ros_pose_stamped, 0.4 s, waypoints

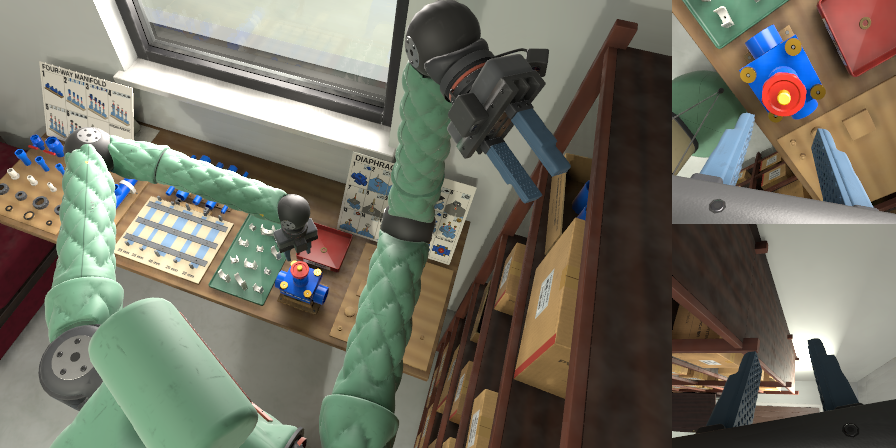R 422 -305 1091, -63 -76 -13, 4 -19 98, 40. L 618 143 274, 0 0 -100, 77 -63 0, 50. Base. Camera 46 -250 1482, 49 23 -84, 44 -90 1
right_pose: {position: {x: 0.4222, y: -0.3051, z: 1.0911}, orientation: {x: 0.724, y: -0.200, z: -0.271, w: 0.602}}
right_gripper: {position: 0.0405}
left_pose: {position: {x: 0.6180, y: 0.1426, z: 0.2744}, orientation: {x: 0.904, y: 0.428, z: 0.001, w: 0.001}}
left_gripper: {position: 0.0499}
base: {forward: 0.0000, left: 0.0000, turn_left: 0.000}

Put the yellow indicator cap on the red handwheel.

right_pose: {position: {x: 0.4232, y: -0.3044, z: 1.0909}, orientation: {x: 0.724, y: -0.200, z: -0.271, w: 0.602}}
left_pose: {position: {x: 0.6180, y: 0.1426, z: 0.2924}, orientation: {x: 0.904, y: 0.427, z: -0.001, w: 0.001}}
base: {forward: 0.0001, left: 0.0000, turn_left: 0.000}
